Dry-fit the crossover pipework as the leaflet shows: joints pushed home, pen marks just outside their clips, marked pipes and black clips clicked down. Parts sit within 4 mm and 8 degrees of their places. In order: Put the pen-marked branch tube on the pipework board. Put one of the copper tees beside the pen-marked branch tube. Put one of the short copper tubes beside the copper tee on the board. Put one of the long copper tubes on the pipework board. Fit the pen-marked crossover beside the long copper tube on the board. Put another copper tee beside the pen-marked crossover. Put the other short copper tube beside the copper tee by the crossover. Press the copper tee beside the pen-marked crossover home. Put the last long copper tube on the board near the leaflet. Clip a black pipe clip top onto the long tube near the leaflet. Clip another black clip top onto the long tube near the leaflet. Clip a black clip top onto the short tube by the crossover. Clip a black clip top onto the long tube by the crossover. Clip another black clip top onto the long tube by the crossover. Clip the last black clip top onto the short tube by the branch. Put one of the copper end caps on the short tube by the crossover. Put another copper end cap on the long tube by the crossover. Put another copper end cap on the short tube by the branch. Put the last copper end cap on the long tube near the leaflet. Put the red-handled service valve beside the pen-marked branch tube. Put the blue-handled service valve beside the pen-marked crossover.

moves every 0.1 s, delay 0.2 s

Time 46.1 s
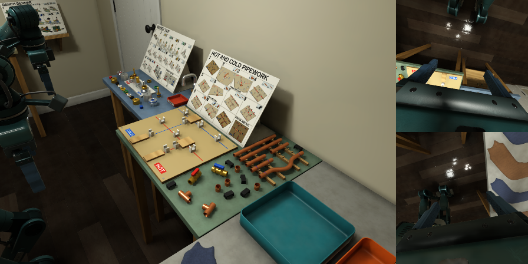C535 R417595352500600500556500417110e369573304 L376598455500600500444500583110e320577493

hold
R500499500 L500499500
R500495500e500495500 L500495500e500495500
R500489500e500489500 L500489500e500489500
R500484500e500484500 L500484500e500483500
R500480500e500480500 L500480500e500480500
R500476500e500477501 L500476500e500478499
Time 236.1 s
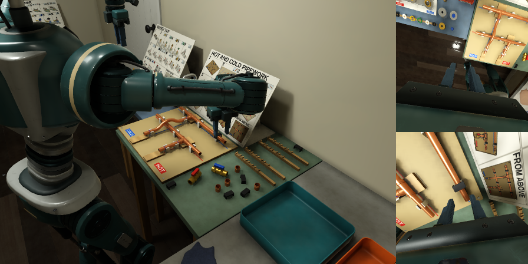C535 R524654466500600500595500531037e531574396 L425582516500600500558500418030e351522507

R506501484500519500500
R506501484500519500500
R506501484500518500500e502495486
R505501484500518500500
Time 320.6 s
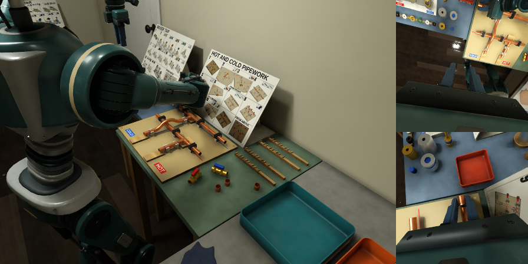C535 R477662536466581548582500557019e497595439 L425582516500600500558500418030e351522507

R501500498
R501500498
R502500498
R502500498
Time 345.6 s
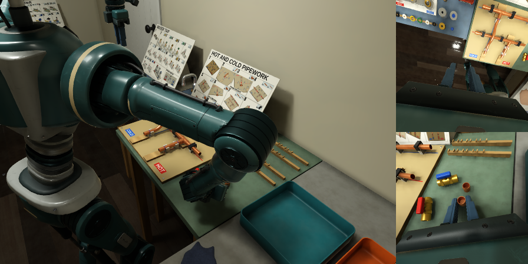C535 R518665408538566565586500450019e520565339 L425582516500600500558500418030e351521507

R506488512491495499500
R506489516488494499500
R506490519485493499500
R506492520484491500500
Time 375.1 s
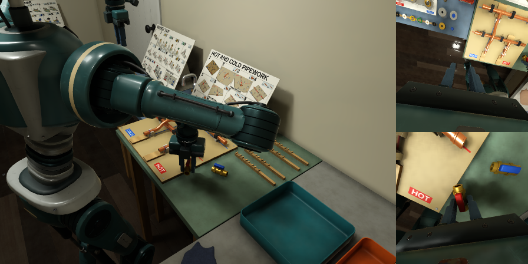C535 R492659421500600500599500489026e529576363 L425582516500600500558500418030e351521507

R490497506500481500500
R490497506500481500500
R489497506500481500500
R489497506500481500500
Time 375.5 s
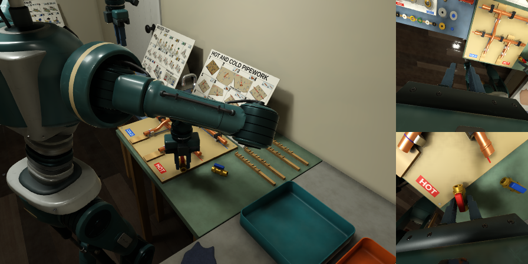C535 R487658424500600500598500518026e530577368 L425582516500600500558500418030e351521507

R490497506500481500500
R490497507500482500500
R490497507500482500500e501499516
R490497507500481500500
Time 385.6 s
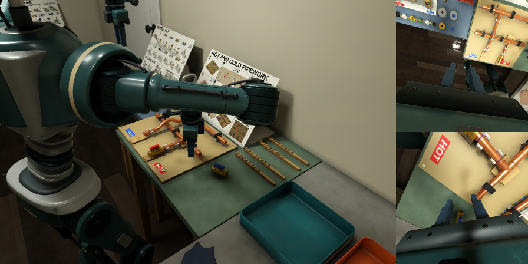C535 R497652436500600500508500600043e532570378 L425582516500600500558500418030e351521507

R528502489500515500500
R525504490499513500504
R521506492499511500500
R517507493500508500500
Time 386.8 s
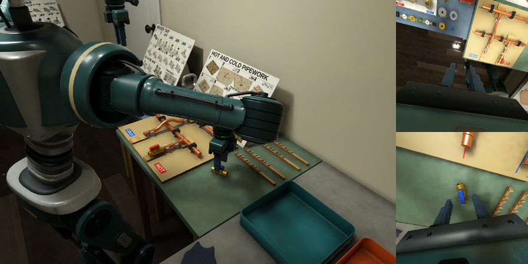C535 R521659427500600500548500588050e530569362 L425582516500600500558500418030e351521507

hold
hold
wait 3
R500501500
R500503500
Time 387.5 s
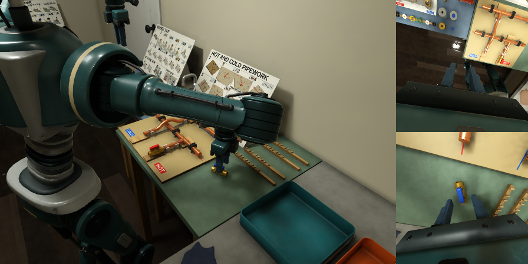C535 R522660426500600500549500587044e530569361 L425582516500600500558500418030e351521507

R500505500
R500506500
R500507500
R500508500
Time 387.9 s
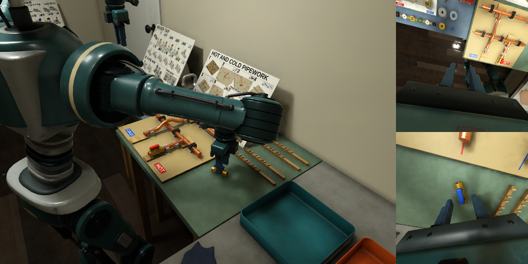C535 R522662426500600500549500587044e530570362 L425582516500600500558500418030e351521507

R500509500
R500508500
R500508500e501500505
R500507500e501499505
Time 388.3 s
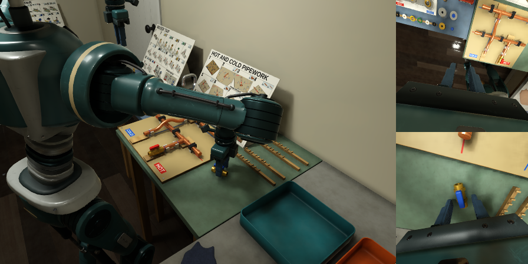C535 R522666426500600500549500587044e530571363 L425582516500600500558500418030e351521507

R500505500
R499504500
R500502500
hold
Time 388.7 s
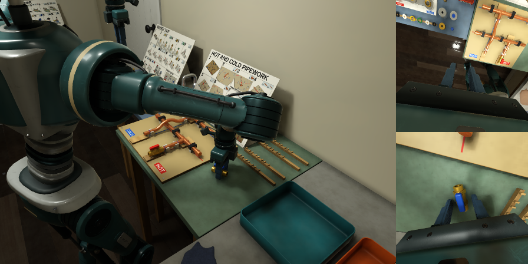C535 R522668426500600500549500587044e530571365 L425582516500600500558500418030e351521507

R500500500500501500460
R500500500500501500460
R500500500500500500460
R500500500500500500467
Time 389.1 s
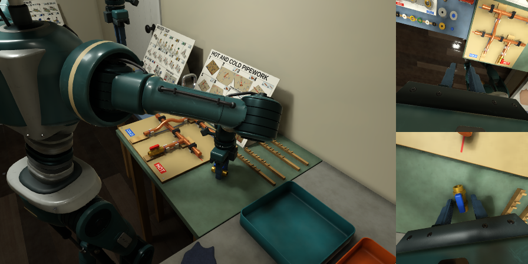C535 R522669426500600500549500587037e530571365 L425582516500600500558500418030e351521507

hold
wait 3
R500498500500499500500
R499496500
R499492500500499500500
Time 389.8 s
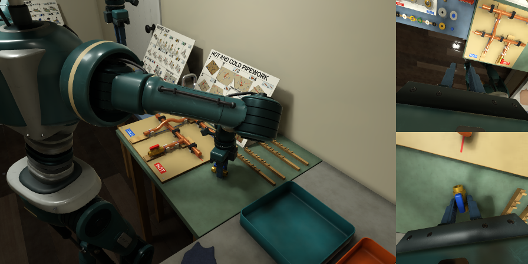C535 R522669426500600500549500587026e530571365 L425582516500600500558500418030e351521507

R498489501500498500500
R498486501500498500500
R497484501500497500500
R495483502500496500500
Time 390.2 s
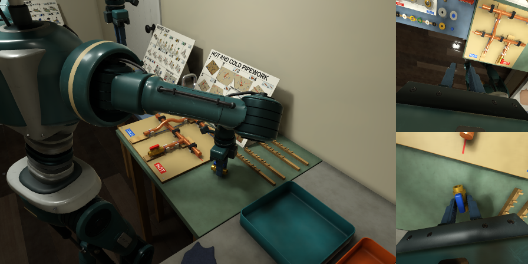C535 R522666426500600500547500588026e530570364 L425582516500600500558500418030e351521507

R492484503500495500500
R486485506500494500500
R480486509500492500500
R474486512500489500500
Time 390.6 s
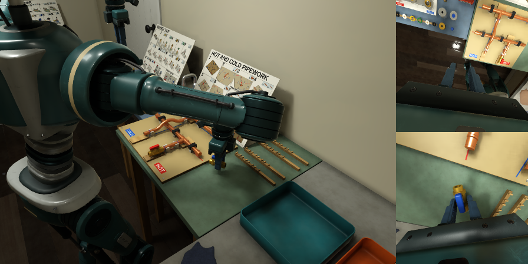C535 R520659427500600500542500591026e530569362 L425582516500600500558500418030e351521507

R470487515500487500500
R467490516500486500500e505500525
R465492517500486500500e505500529
R464493517500486500500e503503532
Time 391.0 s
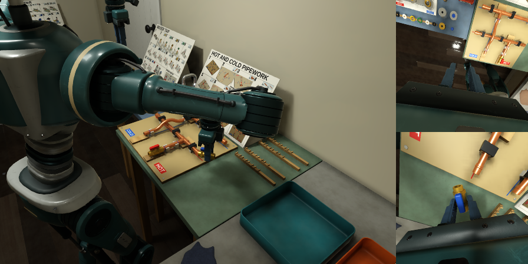C535 R509653432500600500528500596026e531569367 L425582516500600500558500418030e351521507

R463494518500486501500e501503537
R462496519500486501500e499504541
R461497520500486501500e497505543
R460499520500485500500e494506546
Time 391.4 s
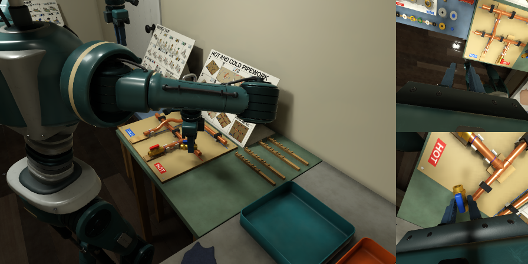C535 R493650440500600500506500600026e532570381 L425581516500600500558500418030e351521507

R460500520500485500500e490506548
R460500520501485501500
R460500520501486501500
R461500519500486500500
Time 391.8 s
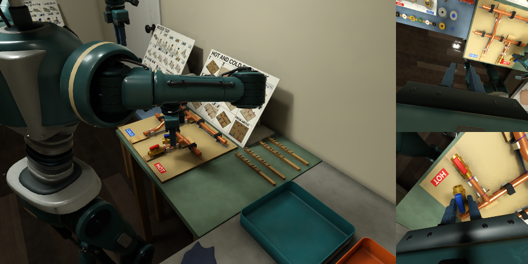C535 R476649448500600500484500599026e530572402 L425582516500600500558500418030e351521507

R463501519500486500500
R466502519500487500500
R470503518500489500500
R474505518501491501500
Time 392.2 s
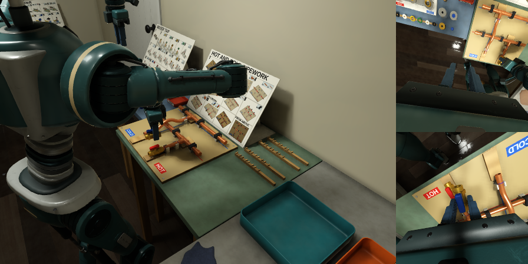C535 R459650457500600500463500593026e521575420 L425582516500600500558500418030e351521507

R478507518501493501500
R481509517500494500500e481504520
R483510516500494500500e482504518
R486510514500495500500
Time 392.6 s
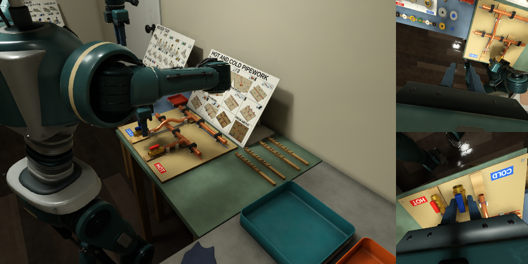C535 R447652465500600500450500587026e512578432 L425582516500600500558500418030e351521507

R489510512500496500500
R492509509
R495509507501498500500
R498508504
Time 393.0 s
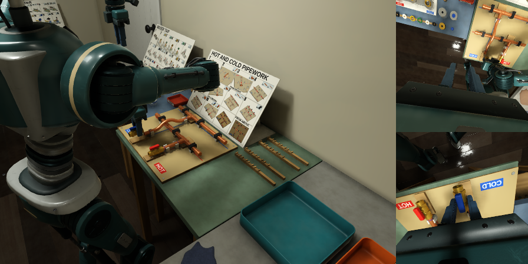C535 R441656471500600499444500583026e505581439 L425582516500600500558500418030e351521507

R500507502
R500506501
R501506501
R501504501
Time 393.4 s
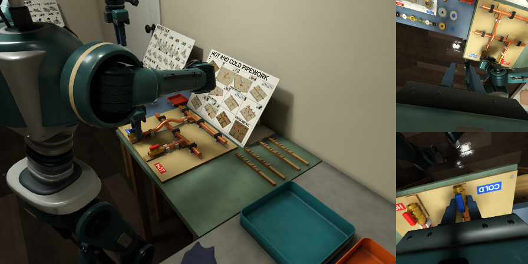C535 R439660473500600500442500582026e503583440 L425582516500600500558500418030e351521507

R500502501
hold
R500500500
hold
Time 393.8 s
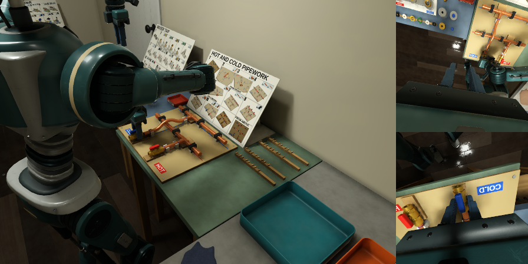C535 R440662474500600500442500582026e502584440 L425582516500600500558500418030e351521507

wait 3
R500500500
R501501500
R502502500
R502502500
R501502501
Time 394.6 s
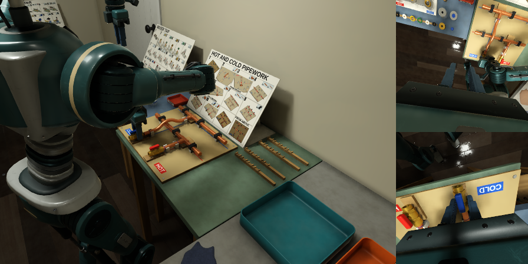C535 R440663474500600500442500582026e502584440 L425582516500600500558500418030e351521507

R501501501
R502500501
hold
R502499502
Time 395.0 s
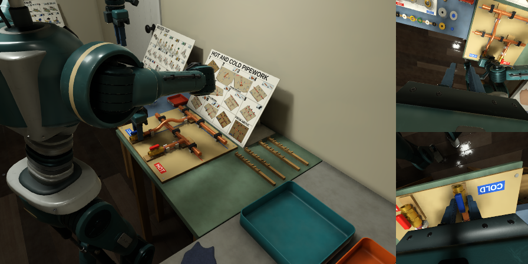C535 R441663474500600500442500582026e502584439 L425582516500600500558500418030e351521507

R503499502
R503500502
R503500502
R504500503
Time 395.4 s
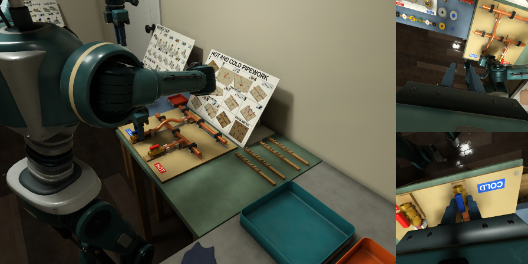C535 R441663474500600500442500582026e503584439 L425582516500600500558500418030e351521507

R504500503
R504500502
R504500502
R504500502
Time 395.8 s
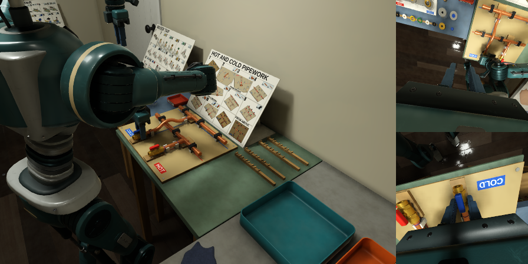C535 R443663476500600500442500582026e503584439 L425582516500600500558500418030e351521507

R503500502
R503500502
hold
R503500502
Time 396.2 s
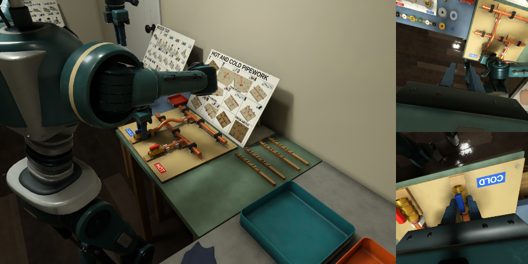C535 R444664476500600500442500582026e504584438 L425582516500600500558500418030e351521507

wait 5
R502500501
R501500500500500499515
R500500500500500500509
R499500500500500500500
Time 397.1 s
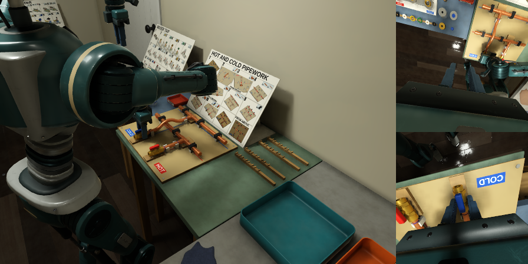C535 R444663476499600500442500582026e504584438 L425581516500600500558500418030e351521507

hold
hold
hold
R500499499 L500500500500500500508
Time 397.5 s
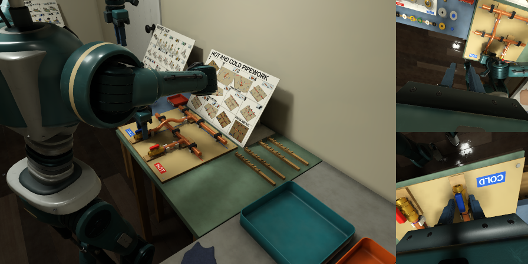C535 R444663476500600500442500582035e504584438 L425582516500600500558500418030e351521507

R500497499500500500504 L500500500500500500516
R500494500
R500491501500500500505 L500500500500500500512
R500488500
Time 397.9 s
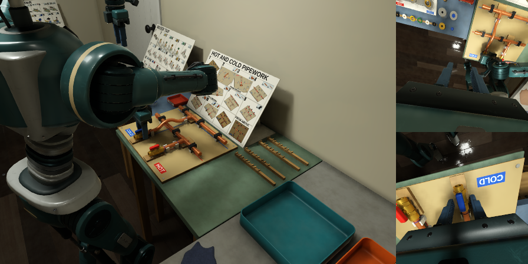C535 R444663476500600500442500582039e504584438 L425582516500600500558500418046e351521507

R500486499500500500504 L500500500500500500508
R500485500
R500484500500500500509 L500500500500500500508
R500482498
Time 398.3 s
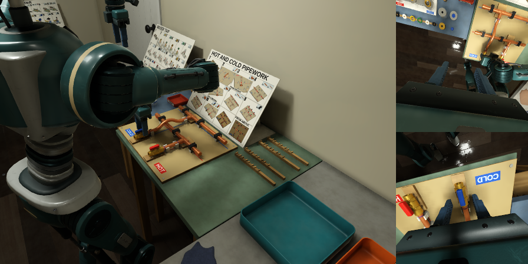C535 R444657476500600500442500582047e505581438 L425582516500600500558500418062e351521507

R501480496500500500513e505486499 L500500500500500500508
R501477494
R501475494499500500518 L500500500500500500508
R501474493
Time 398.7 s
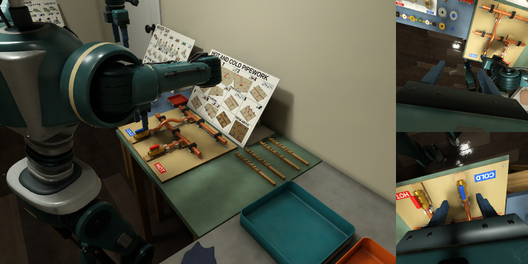C535 R445649475500600500442500582068e507576438 L425582516500600500558500418078e351521507

R501472492500500500520 L500500500500500500509
R502472491
R502473491500500500515 L500500500500500500508
R501476493
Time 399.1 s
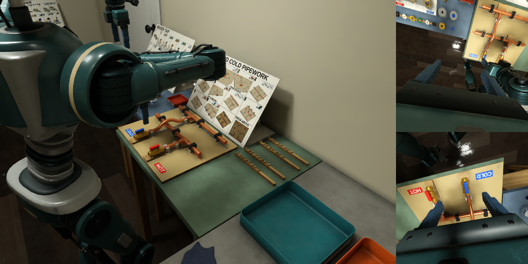C535 R445637472500600500442500582096e509570437 L425582516500600500558500418094e351521507

R500481494499500500504 L500500500500500500508
R500487496
R501492498
hold
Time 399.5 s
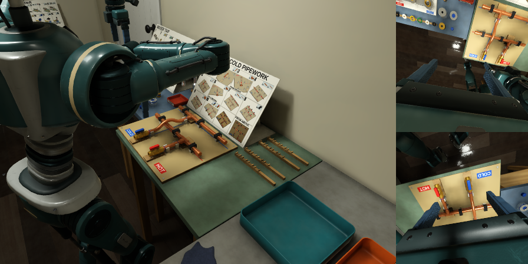C535 R445627469500600500442500582110e512565435 L425582516500600500558500418110e351521507

hold
hold
R500500499
hold
R500500500
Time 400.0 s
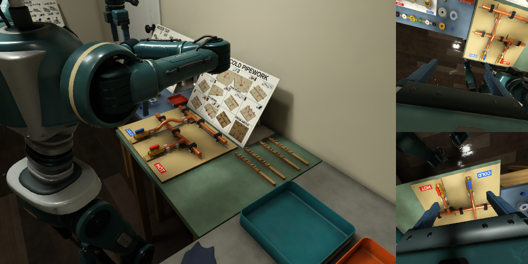C535 R446626468500600500442500582110e512564435 L425582516500600500558500418110e351521507

hold
hold
hold
hold
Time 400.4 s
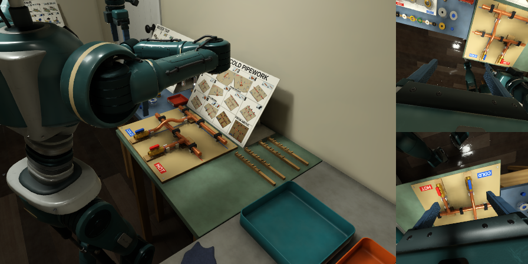C535 R446626468500600500442500582110e512564434 L425582516500600500558500418110e351521507

hold
hold
hold
hold
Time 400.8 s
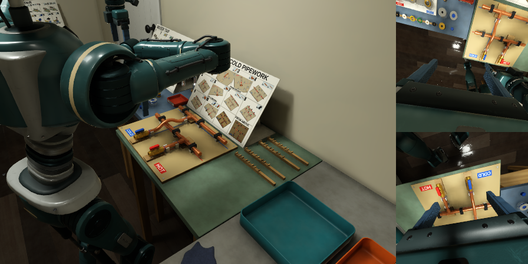C535 R446626468500600500442500582110e512564434 L425582516500600500558500418110e351521507

done
